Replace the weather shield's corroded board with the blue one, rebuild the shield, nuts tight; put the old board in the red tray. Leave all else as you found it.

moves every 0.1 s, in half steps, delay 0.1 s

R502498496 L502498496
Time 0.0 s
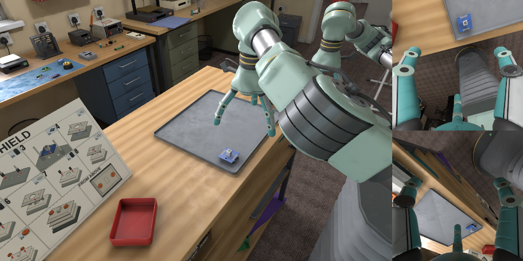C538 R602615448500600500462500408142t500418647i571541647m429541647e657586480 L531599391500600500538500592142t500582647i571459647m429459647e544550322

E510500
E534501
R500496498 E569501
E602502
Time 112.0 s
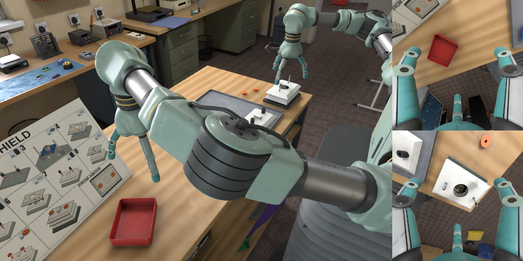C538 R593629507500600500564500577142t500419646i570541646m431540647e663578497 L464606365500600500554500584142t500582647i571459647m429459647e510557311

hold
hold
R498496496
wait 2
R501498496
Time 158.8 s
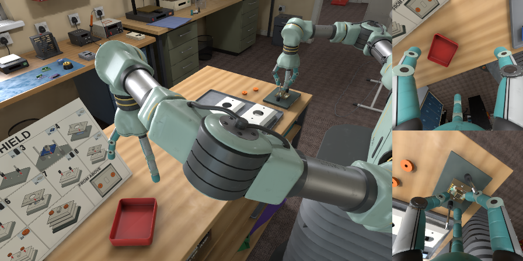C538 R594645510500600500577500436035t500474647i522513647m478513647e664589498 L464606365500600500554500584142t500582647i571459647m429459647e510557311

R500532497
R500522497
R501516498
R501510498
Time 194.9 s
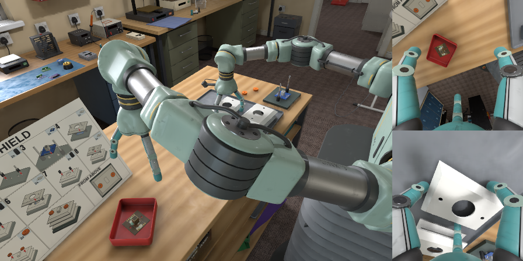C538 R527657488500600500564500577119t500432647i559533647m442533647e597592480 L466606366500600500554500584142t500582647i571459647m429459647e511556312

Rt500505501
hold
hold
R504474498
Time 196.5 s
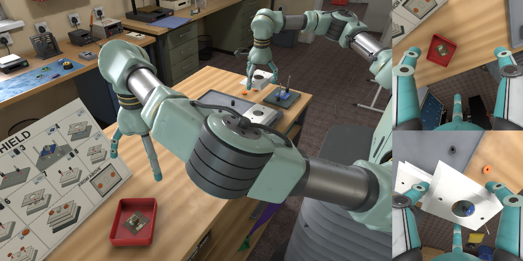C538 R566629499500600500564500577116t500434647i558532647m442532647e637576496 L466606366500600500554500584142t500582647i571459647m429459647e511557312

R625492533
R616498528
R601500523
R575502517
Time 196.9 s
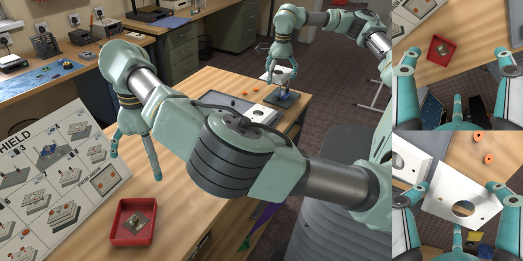C538 R587628505500600500564500577116t500434647i558533647m442532647e657578498 L466606366500600500554500584142t500582647i571459647m429459647e511557312

R548502512
R522502505
hold
hold
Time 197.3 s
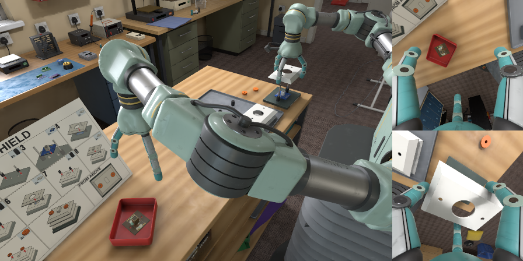C538 R593629507500600500564500577116t500434647i558533647m442532647e662579498 L466606366500600500554500584142t500582647i571459647m429459647e511557312

hold
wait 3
R498496496
hold
hold
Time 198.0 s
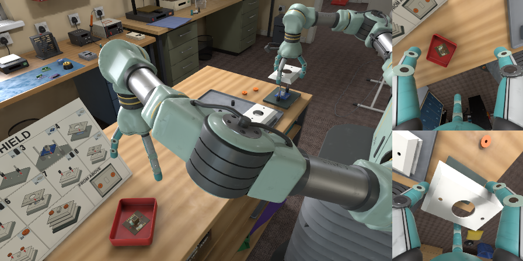C538 R592629507500600500564500577116t500434647i558533647m442532647e662579498 L466606366500600500554500584142t500582647i571459647m429459647e510557312

hold
R503496497
hold
R503498497
R501510498
R503524497499500502500
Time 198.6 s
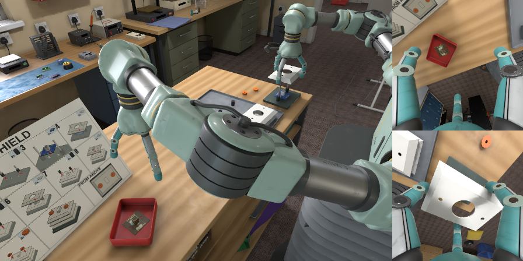C538 R592629507500600500564500577116t500434647i558533647m442532647e662579498 L466606366500600500554500584142t500582647i571459647m429459647e510557312

R501536496
R501536496
R500530497
R501520498
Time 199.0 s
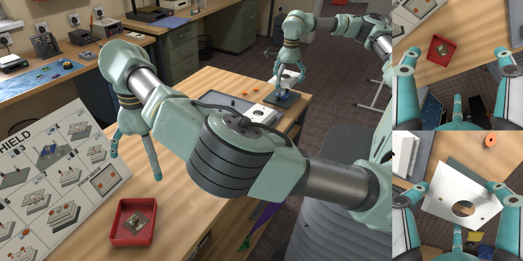C538 R592636507500600499564501577116t500434647i558533647m442532647e663582498 L466606366500600500554500584142t500582647i571459647m429459647e510557312

R501510498t500502500i491498501m509498501
R500504497
hold
R501496496
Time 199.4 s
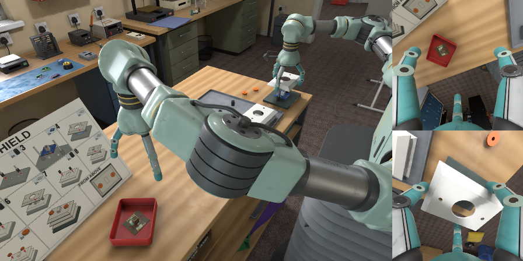C538 R592638507500600499564501577116t500434647i557533647m443533647e663583498 L466606366500600500554500584142t500582647i571459647m429459647e510557312

R502496494
R505496494
R505498497
R506498500
R503498503
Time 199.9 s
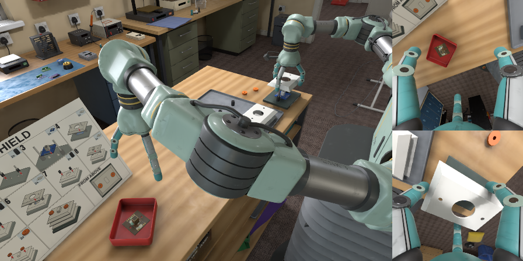C538 R593638506500600499564501577116t500434647i557533647m443533647e663583498 L466606366500600500554500584142t500582647i571459647m429459647e510557312

hold
R499500502
R497500500
hold
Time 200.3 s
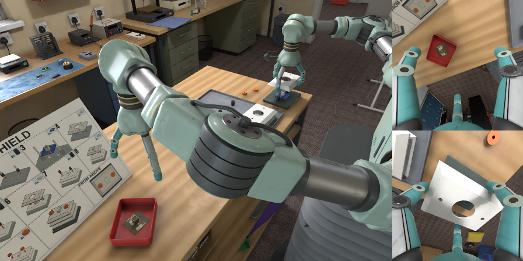C538 R593638507500600499564501577116t500434647i557533647m443533647e663583498 L466606366500600500554500584142t500582647i571459647m429459647e510557312

R500498497
R501498496
R501500496
hold
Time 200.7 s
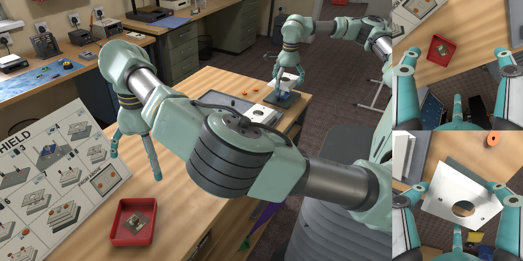C538 R592639507500600499564501577116t500434647i557533647m443533647e663583498 L466606366500600500554500584142t500582647i571459647m429459647e511557312

R501500498
hold
hold
hold
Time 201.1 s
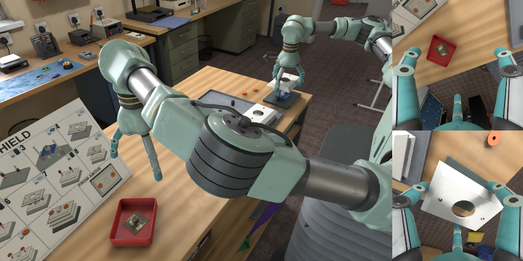C538 R592639507500600499564501577116t500434647i557533647m443533647e663583498 L466606366500600500554500584142t500582647i571459647m429459647e510557312

R503512497
R503528497
R503544497i491498501
R501548498
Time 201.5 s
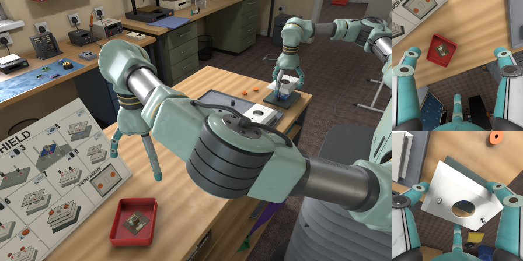C538 R593644507500600499564501577116t500434647i557533647m443533647e663585498 L466606366500600500554500584142t500582647i571459647m429459647e510557312

R501550498t500501500
R501546498
R501536498m509499501
R501524496
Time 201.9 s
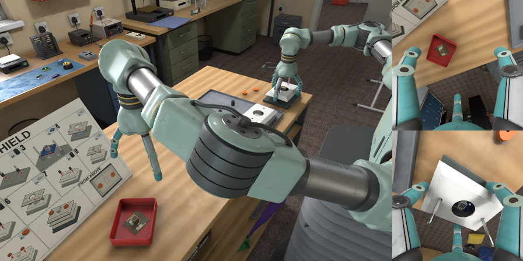C538 R593652507500600499564501577116t500433647i557533647m443533647e663588499 L466606366500600500554500584142t500582647i571459647m429459647e510557312

R501512496
Rm509498501
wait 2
Ri496499501m504499501
R501496498t500499500i500500501m500500501
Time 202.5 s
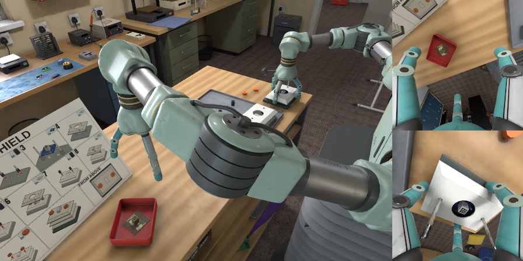C538 R593654507500600499564501577116t500434647i557533647m443533647e663590499 L466606366500600500554500584142t500582647i571459647m429459647e511557312

R501494498t500498500i501501500m499501500
R501492498t500497500i502501500m498501500
Rt500496500i503502500m497502500
R500490497t500492500i507504500m493504500
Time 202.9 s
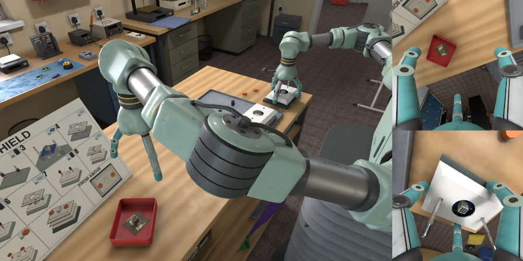C538 R593654507500600499564501577121t500431647i560534647m440534647e663589499 L466606366500600500554500584142t500582647i571459647m429459647e510557312

R501472498t500489500i510506500m490506500
R501448498
R501424498
R501412496
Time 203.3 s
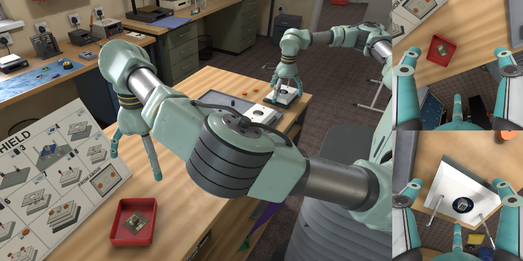C538 R593649507500600499564501577142t500420647i570540647m430540647e663587499 L466606366500600500554500584142t500582647i571459647m429459647e510557312

R501406496
R501410496i499500500
R503436497
hold
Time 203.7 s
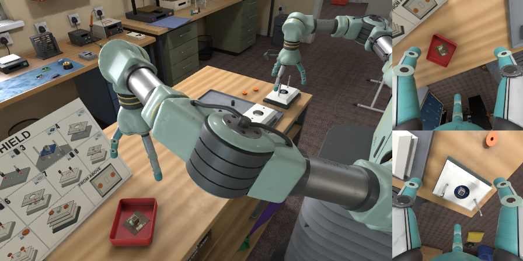C538 R593635507499600499564501577142t500419647i570540647m430540647e663582498 L466606366500600500554500584142t500582647i571459647m429459647e510557312

hold
hold
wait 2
R481486494t500508500i493496500m507496500
R455476491t500512500i490494500m510494500
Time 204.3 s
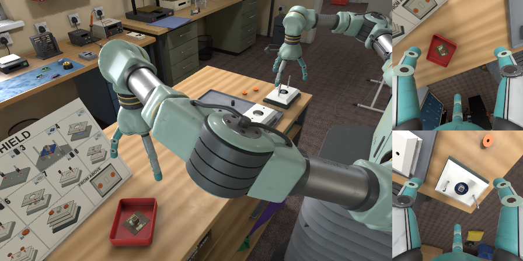C538 R593631507500600499564501577142t500420647i569540647m430540647e663580498 L466606366500600500554500584142t500582647i571459647m429459647e510557312

R420476486t500511500i490494500m510495500
R394486483t500508499i491495499m509495499
R377498481t500505500i491495500m509495500
R372506480t500505500i490495500m509495500
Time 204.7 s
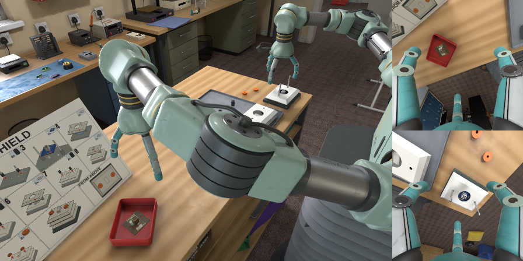C538 R578628505500600499564501577115t500434647i556532647m443533647e645577498 L466606366500600500554500584142t500582647i571459647m429459647e510557312

R374518481t500506500i490494500m510494500
R378530482502502501500t500507500i490494500m510494500
R381542485t500508500i490494500m510494500
R387552485t500508500i490494500m510494500
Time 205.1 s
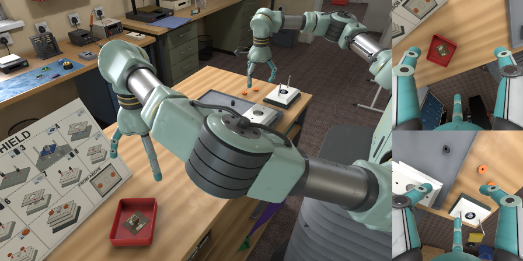C538 R556632502500600499564501577093t500441647i545526647m454526647e623578493 L466606366500600500554500584142t500582647i571459647m429459647e511557312

R400556485t500508500i490494500m510494500
R417554487t500508500i490494500m510494500
R447544491t500508500i489494500m511494500
R473532495502500501500t500512500i489494500m511494500
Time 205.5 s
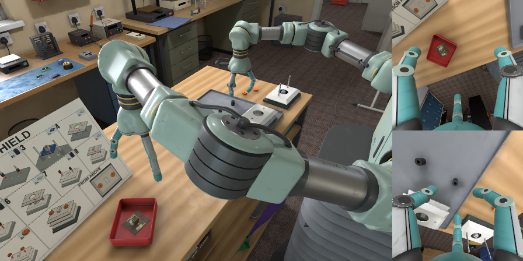C538 R539641499500600499564500577071t500450647i535520647m464520647e609582488 L465606366500600500554500584142t500582647i571459647m429459647e511556312

R493516496t500512500i489494500m511494500
Rt500512500i495497500m505497500
Rt500512500i496497500m505497500
Rt500512500
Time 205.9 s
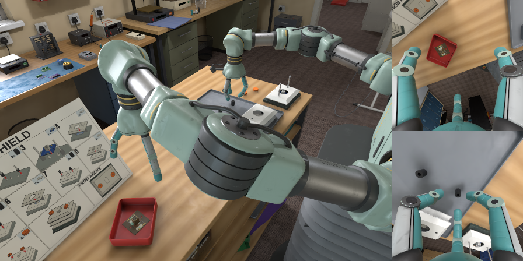C538 R536645499500600500564500576043t500465647i523513647m476514647e605585486 L466606366500600500554500584142t500582647i571459647m429459647e511556311

Rt500510497i485491494m515491494
Rt500503500i499500500m501499500
Rt500509497i490494495m511494495
R506498500t500500501i506504502m494504502
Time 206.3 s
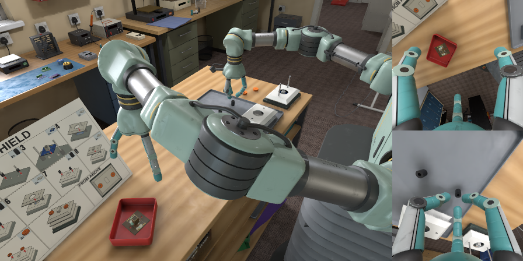C538 R535645499500600500564500577024t500475646i516509645m484509645e605585486 L466606366500600500554500584142t500582647i571459647m429459647e511556312

hold
Rm493504503
hold
R503498500
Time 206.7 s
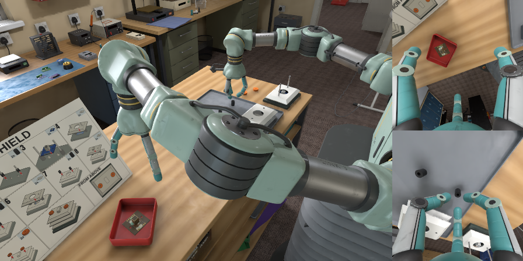C538 R536646499500600500564500577031t500476646i520512646m480512647e606585486 L466606366500600500554500584142t500582647i571459647m429459647e511556312

hold
hold
R504514498
R504530498
R504540498
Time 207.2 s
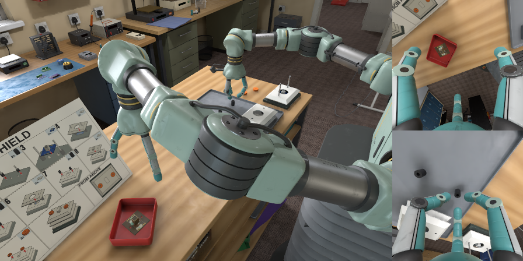C538 R536647499500600500564500577031t500476646i520512646m479512647e606586486 L466606366500600500554500584142t500582647i571459647m429459647e511556312

R504536498
R504526498
R506520500
R504512498
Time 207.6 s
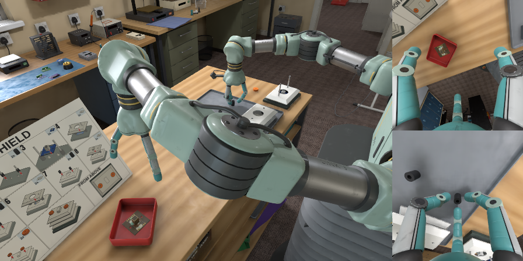C538 R536653499500600500564500576031t500476646i520512646m479512647e606590487 L466606366500600500554500584142t500582647i571459647m429459647e511556312

R504508498
R503504497
hold
hold
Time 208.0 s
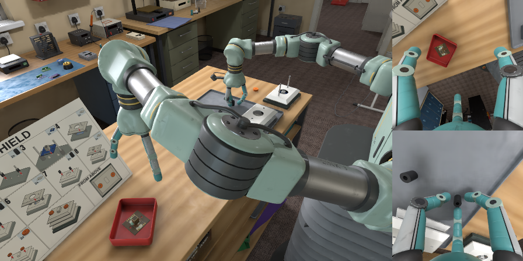C538 R536655499500600500564500577031t500476646i520512646m479512647e606591487 L466606366500600500554500584142t500582647i571459647m429459647e511556312

hold
Rt500503501i497498501m504498500
Rt500504501m505497500
Rt500505500i496497500
Rt500506500i495497500m505497500
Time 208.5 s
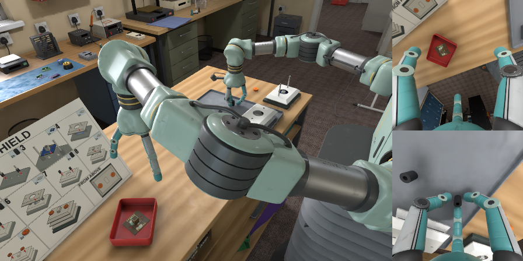C538 R536655499500600500564500577025t500479647i518511647m483510647e606591487 L466606366500600500554500584142t500582647i571459647m429459647e511556312

Rt500506500i495497500m505497500
Rt500505500i495497500m505497500
Rt500506500i494497500m505497500
Rt500506499i494497499m505497499
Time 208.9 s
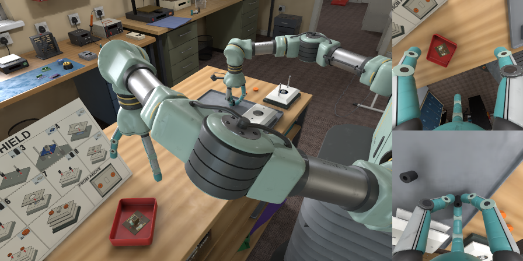C538 R536655499500600500564500577013t500486647i513507648m488507647e606591487 L466606366500600500554500584142t500582647i571459647m429459647e511556312

Rt500503498i495498497m504497497
Rt500506496i491495494m509495494
Ri491494494m510494494
Rm509496495
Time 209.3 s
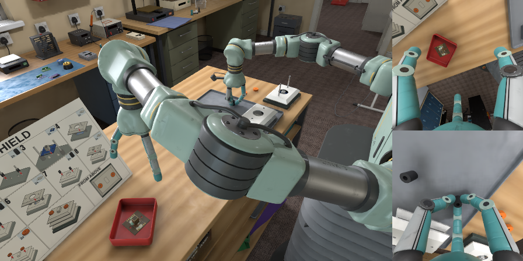C538 R536655499500600500564500577011t500487646i512507647m489506647e606591487 L466606366500600500554500584142t500582647i571459647m429459647e511556312

R503494497
R504478498
R510458501
R533440507
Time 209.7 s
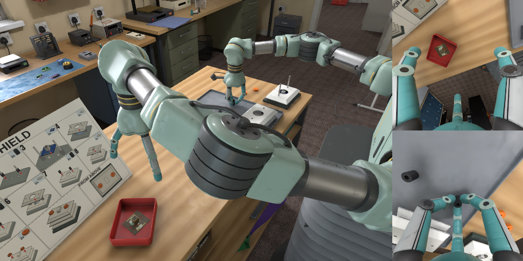C538 R537653499500600500564500576011t500487646i512507647m489506646e607589487 L466606366500600500554500584142t500582647i571459647m429459647e511556312

R561436515
R588442523
R603452528
R610456531
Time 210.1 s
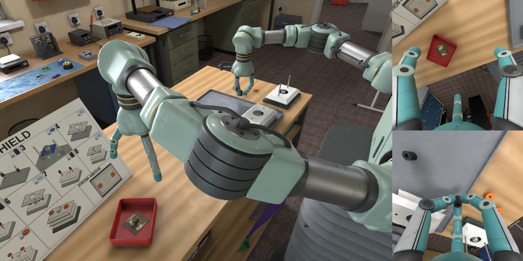C538 R549643502500600500564500577010t500487646i512507647m489506646e620583493 L466606366500600500554500584142t500582647i571459647m429459647e511556312

R610458531
R613456531
R614456530
R613456531
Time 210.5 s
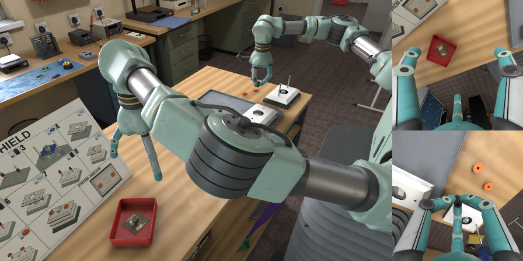C538 R569635509499600500564500577010t500487646i512507647m489506646e639579497 L466606366500600500554500584142t500582647i571459647m429459647e511557312

R610458531
R610462531
R610466531
R604476526501498498500
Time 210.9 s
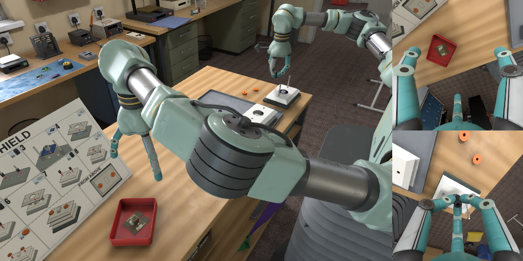C538 R586629514499600500564501577010t500487646i512506647m489506646e653578498 L466606366500600500554500584142t500582647i571459647m429459647e511557312

R591486520
R566496512
R542500507
R520502501
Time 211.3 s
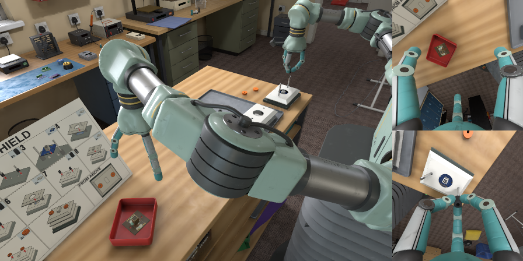C538 R602628518500600500564500577010t500487646i512506647m489506646e668579497 L466606366500600500554500584142t500582647i571459647m429459647e511557312

hold
hold
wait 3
R500496497m508497496
R498494496
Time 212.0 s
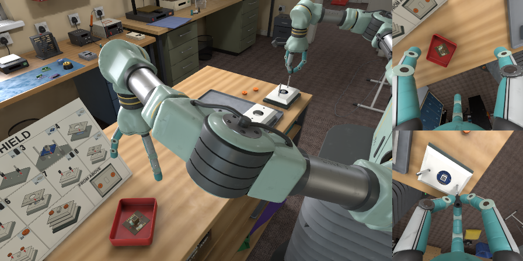C538 R602628518500600500564500577010t500487646i512506647m489506646e669579497 L466606366500600500554500584142t500582647i571459647m429459647e510557312

hold
hold
hold
R501504496
R500510494
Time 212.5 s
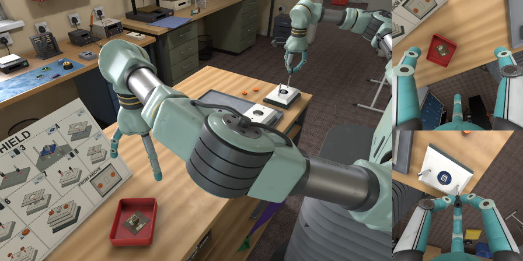C538 R602628518500600500564500577011t500487646i512506647m489506646e669579497 L466606366500600500554500584142t500582647i571459647m429459647e510557312

R500514494
R498512496
R498508499
R498504499
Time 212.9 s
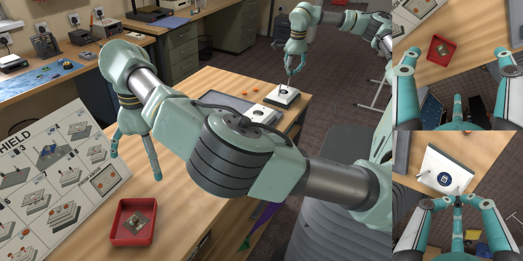C538 R602631518500600500564500577011t500487646i512506647m489506646e669580497 L466606366500600500554500584142t500582647i571459647m429459647e510557312

hold
R500498494
R502498494
hold
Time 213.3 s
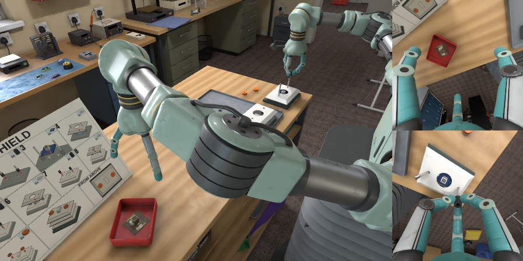C538 R601631518500600500564500577011t500487646i512506647m489506646e669580497 L466606366500600500554500584142t500582647i571459647m429459647e510557312

R505498497
R504498498
R504498501
hold
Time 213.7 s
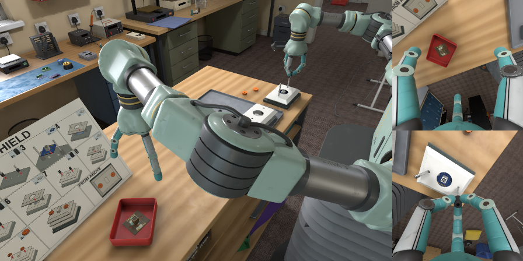C538 R602631518500600500564500577011t500487646i512506647m489506646e669581497 L466606366500600500554500584142t500582647i571459647m429459647e510557312

R502500501
R500498500
R498498499
R498498496
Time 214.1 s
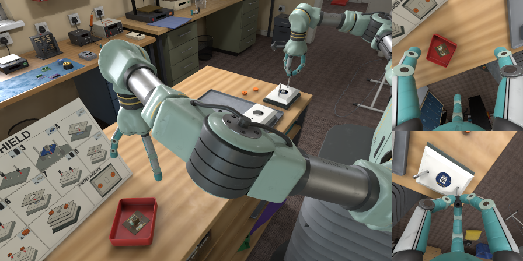C538 R602632518500600500564500577011t500487646i512506647m489506646e669581497 L466606366500600500554500584142t500582647i571459647m429459647e510557312

R498502496i490496495m508497497
R501506496
hold
hold
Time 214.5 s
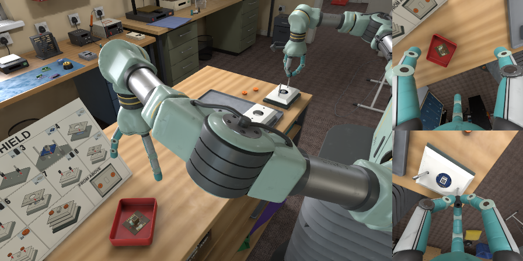C538 R602633518500600500564500577011t500487646i512507647m489507647e669581497 L466606366500600500554500584142t500582647i571459647m429459647e510557312

hold
R500512497
R500528497
R500542497
R501544498
